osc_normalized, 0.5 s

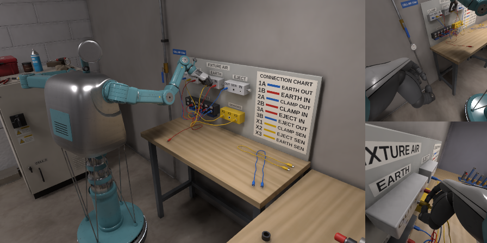R 647 -413 313, 47 -14 -87, -26 -97 1, 2, tips 18 34 106, 19 58 109, 7 45 63. L 311 353 230, -18 -38 -91, -91 42 0, 8, tips 18 -30 107, 18 -63 108, 6 -43 74. Base. Camera -736 -1224 790, 73 55 -41, 58 -81 -6

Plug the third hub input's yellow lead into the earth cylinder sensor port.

[0.064, -0.006, -0.005, 0.000, 0.000, 0.000, 0.99, 0.000, 0.015, -0.013, 0.005, -0.012, -0.011, 0.000, 0.001, -0.002, 0.000, 0.000, 0.000, 0.000, 0.000, 0.000, 0.83, 0.000, 0.000, 0.000, 0.000, 0.000, 0.000, 0.000, 0.000, 0.000, -0.002, 0.000, -0.001]
